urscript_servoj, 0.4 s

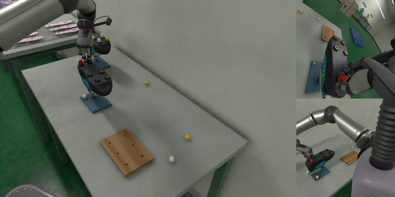R joints 116 27 42 74 131 102 10, 474 -198 185, 0 0 -100, -95 -32 0, 9, tips 12 27 104, 20 49 105, 5 48 104, -8 36 47. Torso joints 778. Base. Camera -194 -743 619, 73 31 -61, 40 -92 2
servoj([2.0249, 0.4744, 0.7387, 1.2970, 2.2898, 1.7853, 0.1814])
rq_move(227)
set_thumb([0.012, 0.027, 0.104])
set_index([0.020, 0.049, 0.105])
set_middle([0.005, 0.048, 0.104])
set_ring([-0.008, 0.036, 0.047])
set_torso([0.778])
set_base([0.000, 0.000, 0.0000])

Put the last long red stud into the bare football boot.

servoj([2.0283, 0.6986, 0.7378, 1.2806, 2.6482, 1.5438, 0.9753])
rq_move(255)
set_thumb([0.015, 0.043, 0.099])
set_index([0.018, 0.042, 0.102])
set_middle([0.005, 0.044, 0.103])
set_ring([-0.008, 0.037, 0.047])
set_torso([0.777])
set_base([0.000, 0.000, 0.0003])
